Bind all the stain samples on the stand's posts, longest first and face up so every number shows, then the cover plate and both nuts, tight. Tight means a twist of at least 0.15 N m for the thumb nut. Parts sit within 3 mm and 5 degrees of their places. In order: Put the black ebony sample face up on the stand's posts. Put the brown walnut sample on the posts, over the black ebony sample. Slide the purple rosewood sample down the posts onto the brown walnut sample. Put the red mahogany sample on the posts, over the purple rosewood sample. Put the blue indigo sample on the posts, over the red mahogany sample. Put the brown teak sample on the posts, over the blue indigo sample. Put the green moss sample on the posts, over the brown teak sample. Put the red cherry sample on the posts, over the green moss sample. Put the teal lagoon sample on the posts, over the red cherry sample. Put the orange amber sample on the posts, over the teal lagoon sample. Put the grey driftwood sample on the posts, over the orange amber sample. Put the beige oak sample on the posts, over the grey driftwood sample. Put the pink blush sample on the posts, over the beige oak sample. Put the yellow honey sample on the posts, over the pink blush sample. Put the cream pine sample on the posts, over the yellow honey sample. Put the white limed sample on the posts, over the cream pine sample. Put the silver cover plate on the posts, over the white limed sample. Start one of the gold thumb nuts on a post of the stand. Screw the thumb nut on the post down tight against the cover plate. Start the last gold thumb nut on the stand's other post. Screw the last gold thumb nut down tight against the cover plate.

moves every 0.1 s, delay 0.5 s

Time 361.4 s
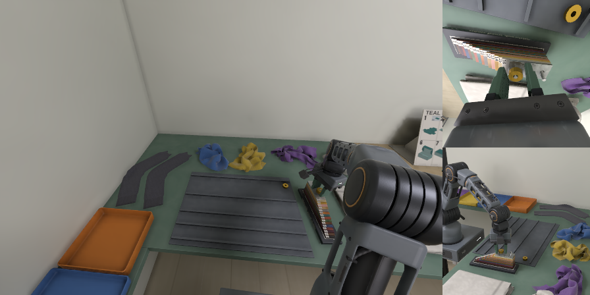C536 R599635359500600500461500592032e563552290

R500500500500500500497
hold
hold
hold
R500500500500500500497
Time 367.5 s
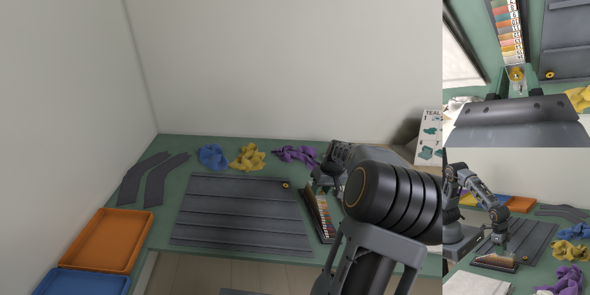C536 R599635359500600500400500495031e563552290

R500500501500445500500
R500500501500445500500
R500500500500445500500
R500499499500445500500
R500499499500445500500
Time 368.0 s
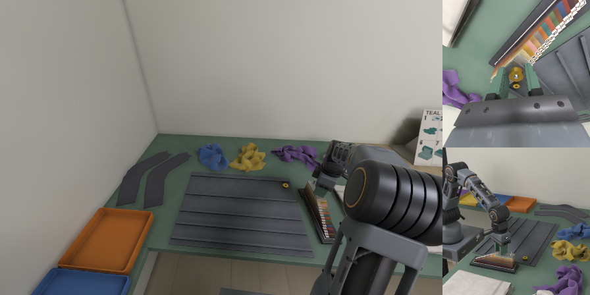C536 R599635359500600500450500414031e563552290

R500500500500444500500
R501500500500444500500
R501500500500445500500
R500501500500445500500
R499501500500445499500
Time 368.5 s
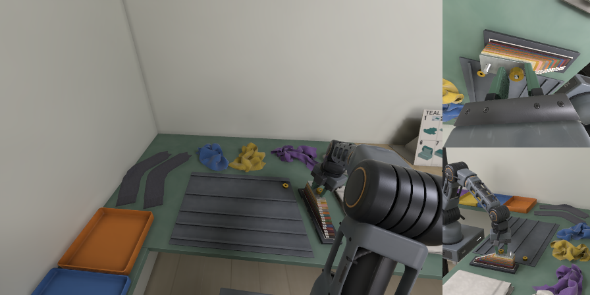C536 R599635359500600500547500412031e563552289

R499500500500444499500
R500500500500445500500
R501500500500445500500
R501500500500445500500
R500499500500444500500
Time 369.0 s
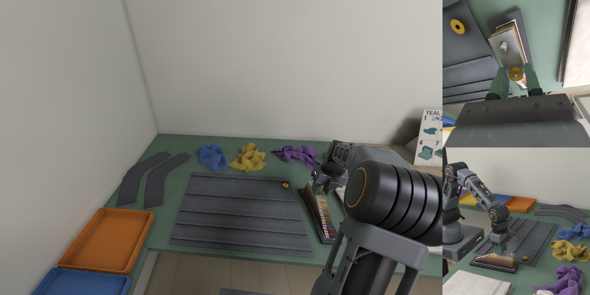C536 R599635359500600500600500494031e563552290

R500499501500444500500
R500500501500445500500
R500500500500445500500
R499500500500445500500
R499500500500450500500
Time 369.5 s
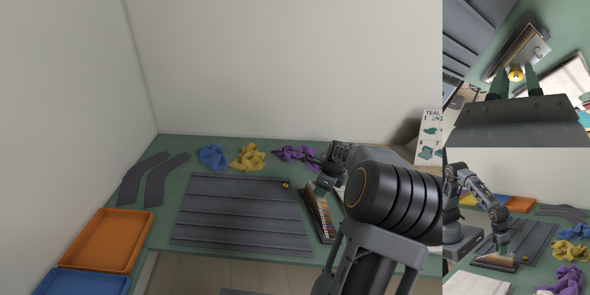C536 R599635359500600500558500582031e563552289

R500500500500461500500
R501500500500475500500
R500500500500489500500
hold
hold
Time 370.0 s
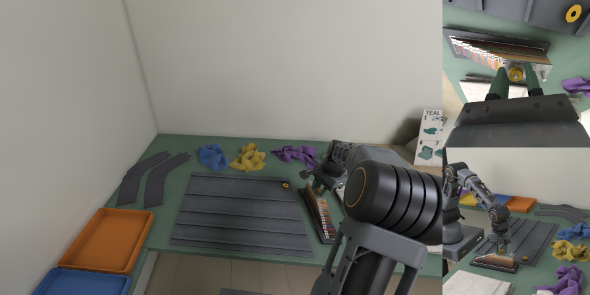C536 R599635359500600500461500592031e563552290

R500500500501500500497
hold
hold
R501500500500501500497
hold
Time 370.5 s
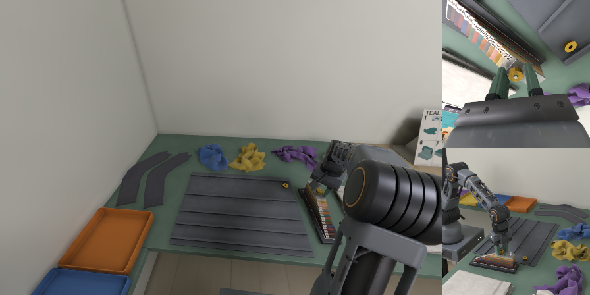C536 R599635359500600500428500569031e563552290

R500500500500500500497
hold
R499500500499500500497
hold
R499500500500500500500
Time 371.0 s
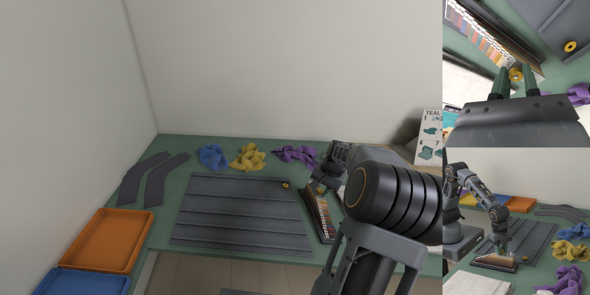C536 R599635359500600500428499569026e563552290

hold
hold
R499500500500511500500
R499499500500525500500
R499500500500539500500
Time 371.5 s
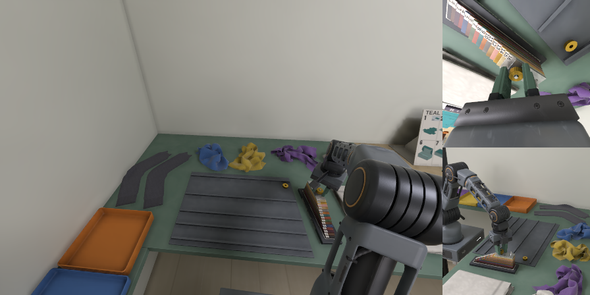C536 R599635359500600500428500569024e563552290

R499500500500550500500
R499500500500555500500
R499500500500556500500
R499500501500556500500
R499499501500556500500
R499499501501556500500
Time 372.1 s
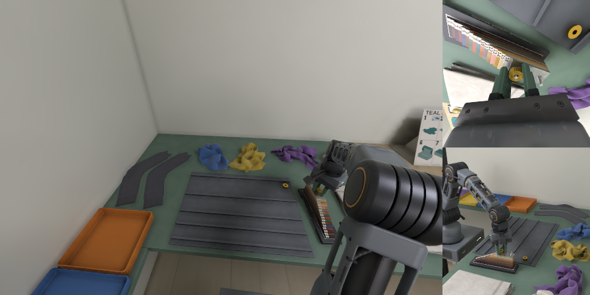C536 R599635359500600500454500589024e563552290

R500499501501556500500
R500499501500556501500
R500499501500556501500
R500499501500556500500
R500499501501556500500
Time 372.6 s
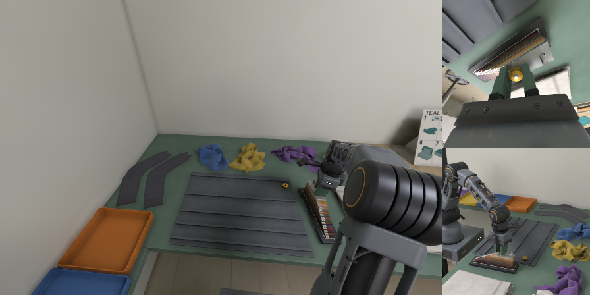C536 R599635359500600500550500586024e563552290

R500499501501556500500
R500500501500556500500
R500500500500555500500
R500500500500556500500
R501500501500556500500
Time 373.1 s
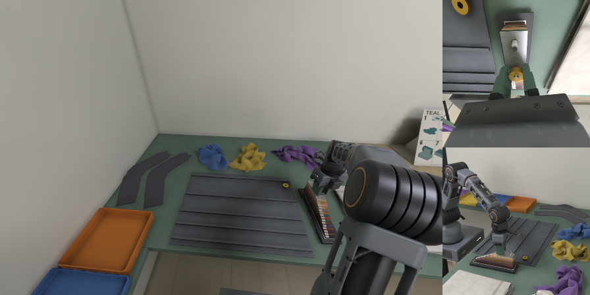C536 R599635359500600500600500503024e563552290

R501500501500555500500
R501499501500555500500
R501499501500556500500
R501499501500556500500
R500499501500555499500
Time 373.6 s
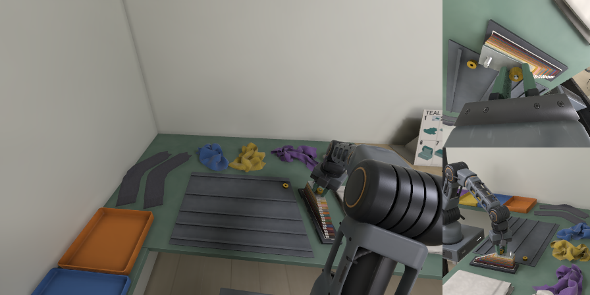C536 R599635359500600500545500411024e563552290

R500499500500555499500
R500499500501556500500
R501500500500556500500
R501500500500554500500
R500500500500545500500
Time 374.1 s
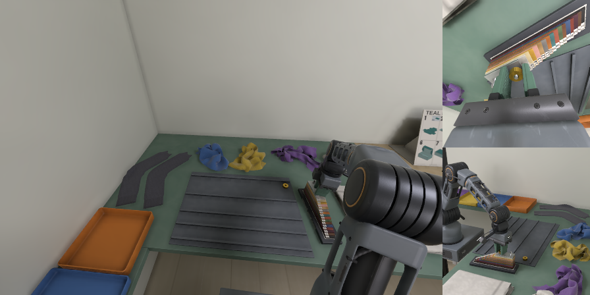C536 R599635359500600500457500410024e563552290

R500500500500533500500
R500500500500518500500
hold
hold
hold
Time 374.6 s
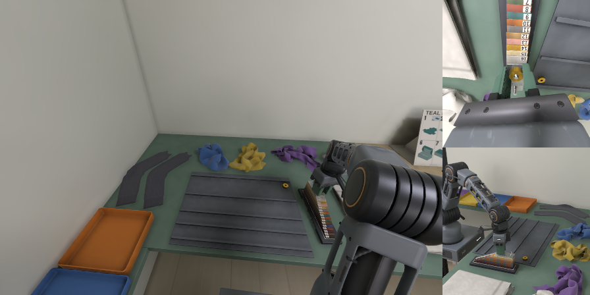C536 R599635359500600500401500488025e563552290

R500500500500500500508
hold
hold
hold
R500500500500494500500
R500501500500483500500
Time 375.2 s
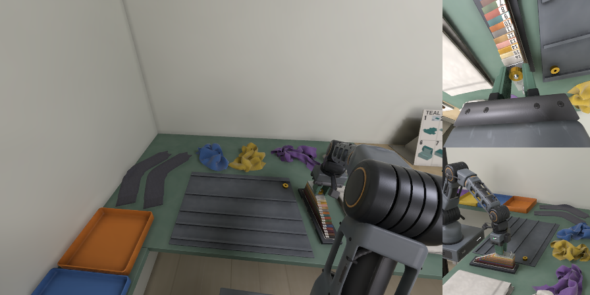C536 R599635359500600500402500518024e563552290

R500501500500469500500
R500500500500456500500
R500499500500447500500
R501499500500445500500
R501500500500445500500
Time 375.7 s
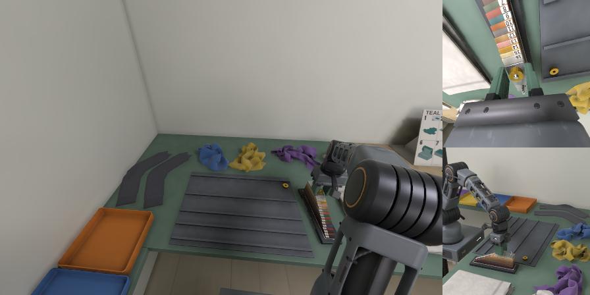C536 R599635359500600500401500512032e563552290

R500500500500445500500
R500500500500444500500
R500500500500445500500
R500500500500445500500
R500500501500445500500
